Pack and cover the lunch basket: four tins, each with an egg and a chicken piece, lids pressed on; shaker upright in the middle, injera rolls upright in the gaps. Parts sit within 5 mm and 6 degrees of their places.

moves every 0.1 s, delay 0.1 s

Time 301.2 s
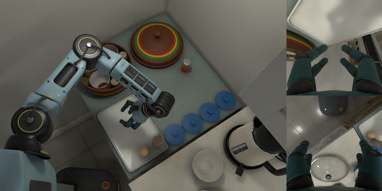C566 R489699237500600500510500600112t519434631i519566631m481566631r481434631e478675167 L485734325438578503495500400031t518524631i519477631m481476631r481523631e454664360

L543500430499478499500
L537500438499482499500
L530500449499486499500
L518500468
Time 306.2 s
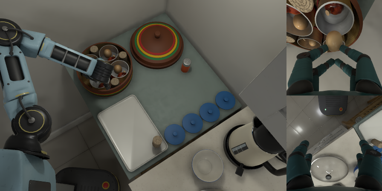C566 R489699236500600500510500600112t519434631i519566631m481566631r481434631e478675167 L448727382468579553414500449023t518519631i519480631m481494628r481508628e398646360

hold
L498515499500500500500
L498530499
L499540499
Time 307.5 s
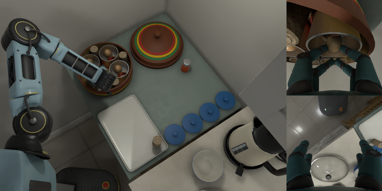C566 R489699237500600500510500600112t519434631i519566631m481566631r481434631e479675167 L447744383468579553414500449023t518519631i519480631m481494628r481508628e408651364

Lt500501500i500499500m500499500r500501500
L499496499t500503499i500497500m500497500r500503500
L499492499t500504499i500495499m500495500r500505500
L501485497t500504500i500496500
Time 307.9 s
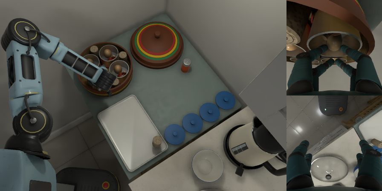C566 R489699237500600500510500600112t519434631i519566631m481566631r481434631e479675167 L448744382468579553414500449027t518521631i519478632m481492628r481510628e408650364

L512474489499498500500t500501501i500499500m500489502r500508502
L524466479498496499500i500501500m500489502r500509502
L543471466497492498500m500490502r500508502
L557482455495488496500m500493502r500506502
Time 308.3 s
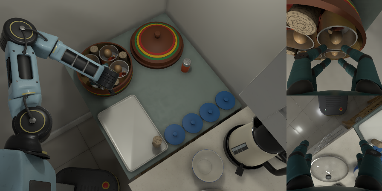C566 R489699237500600500510500600112t519434631i519566631m481566631r481434631e479675167 L453735378468580551416500446032t518523631i519475631m481482630r481518630e407650364

L566494448494484495500m500496501
L570501446492482494500
L570505445492480493500
L569506444492479492500m500499500r500501500
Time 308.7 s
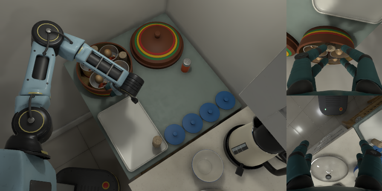C566 R489699237500600500510500600112t519434631i519566631m481566631r481434631e479675167 L471733364465584541425500434031t518523631i519476631m481477631r481523631e425656367

L569506443493478491500e569512486
L569507443493478490500
L570506444494478489500
L570507445494479489500
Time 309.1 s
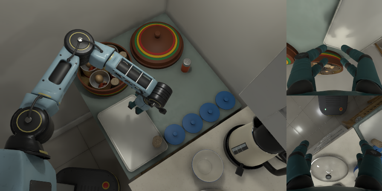C566 R489699237500600500510500600112t519434631i519566631m481566631r481434631e479675167 L498736342464591522446500416031t518523631i519476631m481477631r481523631e449661362

L570508445495481489500
L567509445496483490500
L559512451497486491500
L547513460498490493500
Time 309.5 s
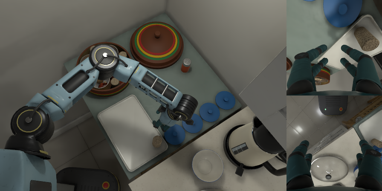C566 R489699237500600500510500600112t519434631i519566631m481566631r481434631e479675167 L521739324470595510466499406031t518523631i519476631m481477631r481524631e468665351

L529510475499494494500
hold
L503502497
hold
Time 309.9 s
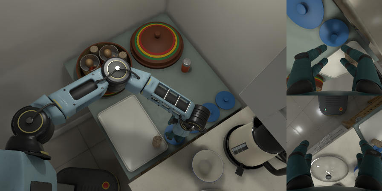C566 R489699236500600500510500600112t519434631i519566631m481566631r481434631e479675167 L531742316474596507473500404031t518523631i519476631m481477631r481524631e477668342

hold
hold
L499515499
L499530500
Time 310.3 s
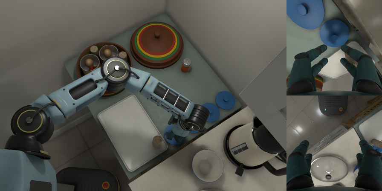C566 R489699237500600500510500600112t519434631i519566631m481566631r481434631e479675167 L531742316475597507473500404031t518523631i519476631m481477631r481524631e477668342

L499535500
L499529500
L498517499
hold
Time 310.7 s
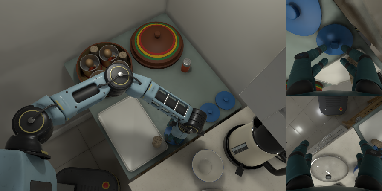C566 R489699237500600500510500600112t519434631i519566631m481566631r481434631e479675167 L531753316475597507473500404031t518523631i519476631m481477631r481524631e478672339

hold
hold
hold
hold
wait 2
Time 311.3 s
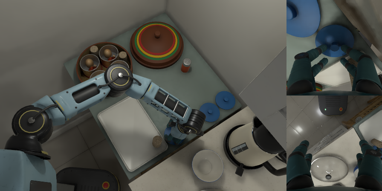C566 R489699237500600500510500600112t519434631i519566631m481566631r481434631e479675167 L531754316475597507473500404031t518523631i519476631m481477631r481524631e478673339

L499498500
hold
hold
L499499499
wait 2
L498500499t500488500i500512500m500511500r500488500
L498501498
Lt500494500i500508500m500510500r500492500
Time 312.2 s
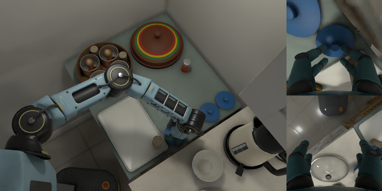C566 R489699237500600500510500600112t519434631i519566631m481566631r481434631e479675167 L531754316475597507473500404026t518520632i519478631m481478631r481521631e478673339

Li500501499r500495500
Lt500494498i500508497m500503499r500496498
Lt500489496i500516494m500510495r500488495
Lt500484493i500523490m500516491r500482491
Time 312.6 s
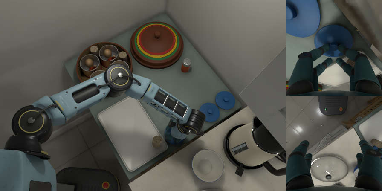C566 R489699237500600500510500600112t519434631i519566631m481566631r481434631e479675167 L531754316476597507473500404017t518515632i519482632m481488631r481512631e478673339

Li500525489m500516492r500484492
L499494499m500512494
L499482499i500524490r500489494
L496464503500499501500
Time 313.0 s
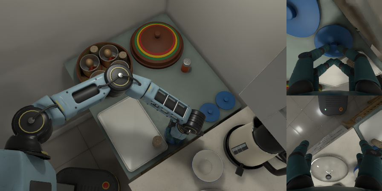C566 R489699237500600500510500600112t519434631i519566631m481566631r481434631e479675167 L531754316476597507473500404014t518513631i519483631m481494628r481505628e478673339

L491445509500496500500
L479441523500493500500t500487495i500522491m500509496r500490495
L465450541500489500500t500486494i500524490m500511495r500489494
L452468557500486501500
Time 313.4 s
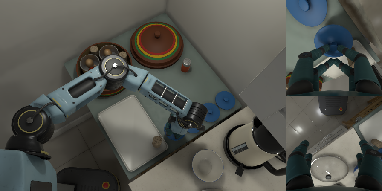C566 R489699236500600500510500600112t519434631i519566631m481566631r481434631e479675167 L529740319476597506476500403014t518513631i519483631m481494628r481505628e474667345

L445484566500484502500m500512494
L442493569500482502500i500524489
L442497569500481501500
L442498569500480501500
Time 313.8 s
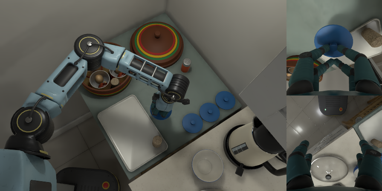C566 R489699237500600500510500600112t519434631i519566631m481566631r481434631e479675167 L513732339475597502493500400014t518513631i519483632m481494628r481505628e454662360

L441499569500479501500
L441499570501479501500
Re500500500 L441499570501480501500e449491505
L442498569501481501500
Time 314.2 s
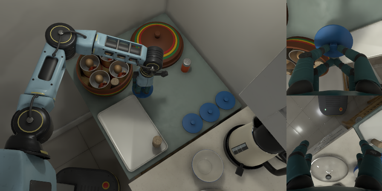C566 R489699237500600500510500600112t519434631i519566631m481566631r481434631e478675167 L494732363475597495517499401014t518513631i519483632m481494628r481505628e433658366

L442499569500481501500
L442499569500482500500
L442499569501484500500
L446498564501487500500
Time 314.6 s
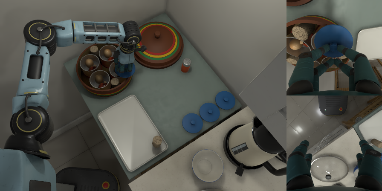C566 R489699237500600500510500600112t519434631i519566631m481566631r481434631e478675167 L475732386476597489538499408014t518513631i519483632m481494628r481505628e419655366

L452498555501490501500e493502499
L465499539501493501500
L480499522
hold
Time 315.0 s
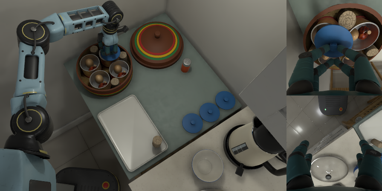C566 R489699237500600500510500600112t519434631i519566631m481566631r481434631e478675167 L459732406478596486551499414014t518513631i519483632m481494628r481505628e415655366

Lt500488495i500521491m500508496r500491496
Lt500492497i500515495m500502499r500497499
L499499498501500500500t500493498i500512496m500501500r500499500
L499499499i500513495
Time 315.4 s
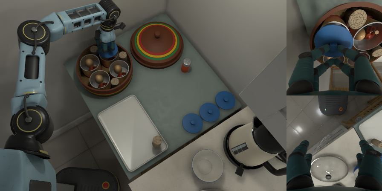C566 R489699236500600500510500600112t519434631i519566631m481566631r481434631e478675167 L457732409477596486552500414014t518513631i519483632m481493628r481505628e416655366

hold
L499500499m500502499
L499507499
L499514498
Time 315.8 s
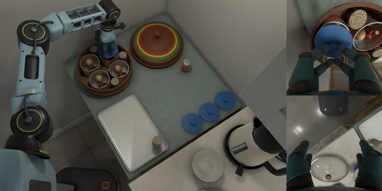C566 R489699237500600500510500600112t519434631i519566631m481566631r481434631e479675167 L457732409477597487552500414015t518514632i519483632m481492629r481506629e415655366

L499516499
L500514499r500498499
L500511499t501490496i500515494m500505498r500496498
L499508498t501489496i500517493m500507497r500494497
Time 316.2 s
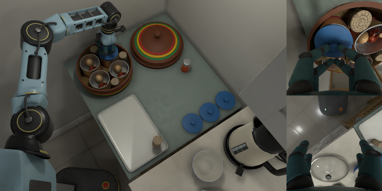C566 R489699237500600500510500600112t519434631i519566631m481566631r481434631e478675167 L457737409477596487552500414015t518514632i519483632m481492629r481506629e417656366

L499505498t500493497i500512496m500501499r500499499
Lt500492497i500514495m500502499r500498499
Lt500491497i500516494m500504498r500495498
Lt500489496i500518493m500507497r500493497
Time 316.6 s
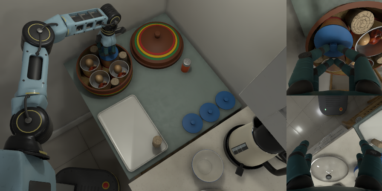C566 R489699236500600500510500600112t519434631i519566631m481566631r481434631e479675167 L457738408478597487552501414015t519513631i519483632m481493628r481506629e418656366

Lt500488496i500520492m500509496r500491496
Lt500487495i500522491m500511495r500490495
L499502500t500493497i500512496m500505497r500495497
L499501500t500501500i500499500m500499500r500501500
L499499499t500502500i500498500m500497500r500502500
L499498499t500504500i500495500m500495500r500504500
L500496499t500509500i500491500m500490501r500511501
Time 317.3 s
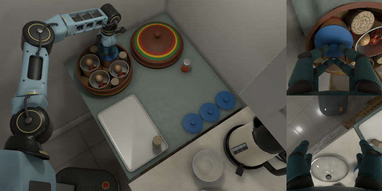C566 R489699236500600500510500600112t519434631i519566631m481566631r481434631e479675167 L457738408478597487552501414017t518515631i519482631m481492628r481507628e418656366

L500492498t500509500i500491500m500489502r500513502
L506484492500499500500t500505500i500496500m500491502r500511502
L517475484500496500500t500501500i500502500m500494502r500507502
L533474472500488500500t500499500r500504501
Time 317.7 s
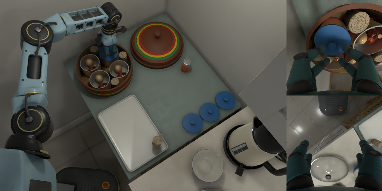C566 R489699237500600500510500600112t519434631i519566631m481566631r481434631e479675167 L458735407478597487552500415034t518524631i519474631m481481630r481519630e417655366

L548481461500479500500
L559493452499469500500
L564502448499462499500m500499500r500501500
L565507447499457499500
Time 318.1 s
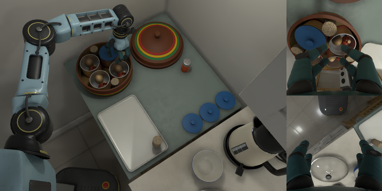C566 R489699236500600500510500600112t519434631i519566631m481566631r481434631e478675167 L475730395481597482572501430030t518523631i519477631m481478631r481522631e420655366

L565509446500453499500
L565509446500450499500
L565509446500448499500
L565509446499447499500
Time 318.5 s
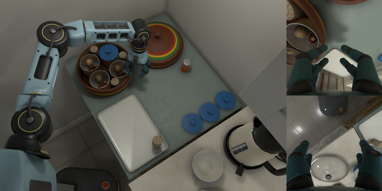C566 R489699237500600500510500600112t519434631i519566631m481566631r481434631e479675167 L497733377494597476597501477029t518523631i519477631m481478631r481522631e430657366

L565510445499446499500
L565510445499446499500
L565510445500446499500e539508491
L566509445500448498500e543506487
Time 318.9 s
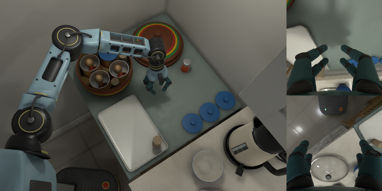C566 R489699237500600500510500600112t519434631i519566631m481566631r481434631e479675167 L519737359509597476592501538029t518523631i519477631m481478631r481522631e440660365

L566509445500450498500
L566508445500454498500
L566509445500458499500
L561508449501464499500
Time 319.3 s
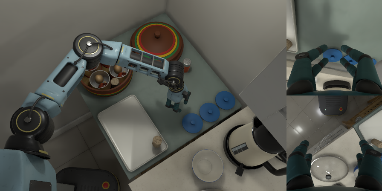C566 R489699237500600500510500600112t519434631i519566631m481566631r481434631e478675167 L542740341520597485557501582029t518523631i519477631m481478631r481522631e456662359

L553507456501472499500
L538505468501481498500
L521502481
hold
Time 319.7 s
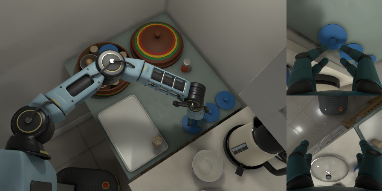C566 R489699236500600500510500600112t519434631i519566631m481566631r481434631e479675167 L559743327524597492529501596029t518523631i519477631m481478631r481522631e473665347

hold
L499499500500499499500
hold
hold
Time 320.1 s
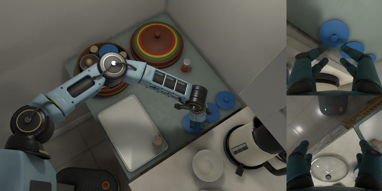C566 R489699237500600500510500600112t519434631i519566631m481566631r481434631e479675167 L560743326525597493528500596029t518523631i519477631m481478631r481522631e474666345

L499514499
L499528499
L499533499
L499526499
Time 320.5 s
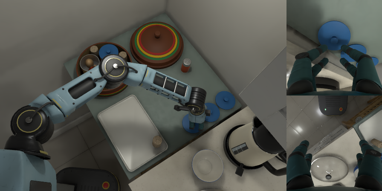C566 R489699236500600500510500600112t519434631i519566631m481566631r481434631e479675167 L560749326525597493527500596029t518523631i519477631m481478631r481522631e475668344

L499515499
L498506499
hold
hold
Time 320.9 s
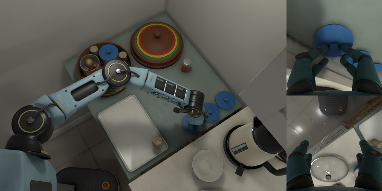C566 R489699237500600500510500600112t519434631i519566631m481566631r481434631e479675167 L560754326525597493527500596029t518523631i519477631m481478631r481522631e476671342

hold
hold
L498500499t500488500i500512500m500511500r500489500
Lt500496499i500506498m500505499r500495499
L498500499t500496500i500504500m500504500r500497500
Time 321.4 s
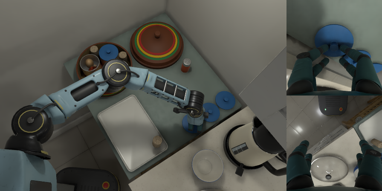C566 R489699237500600500510500600112t519434631i519566631m481566631r481434631e479675167 L560754326525597493527500596019t518517631i519482632m481482631r481518631e476671342

Lm500505500r500495500
Lt500501500m500504500r500496500
Lt500501500m500505500r500496500
Lt500495498i500506498m500504498r500496498
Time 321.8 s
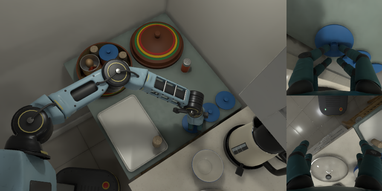C566 R489699237500600500510500600112t519434631i519566631m481566631r481434631e479675167 L560754326525597493527500596019t518518631i519483631m481487631r481513631e476671342

Lt500490497i500514495m500511495r500489495
Lt500485494i500521490m500517491r500483491
Li500521491r500485493
Lt500491497i500515495m500505498r500495498
Lt500495498i500509497m500500501r500500501
Lt500495499
Lm500501500r500499500
hold
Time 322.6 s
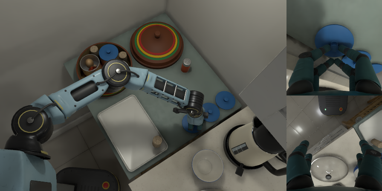C566 R489699237500600500510500600112t519434631i519566631m481566631r481434631e479675167 L560754326525597493527500596015t518516631i519484631m481493629r481507629e476671342

hold
L498488499
L497475499
L492454502e491478516
L483441507t500493497i500510496m500503498r500497498e482472524
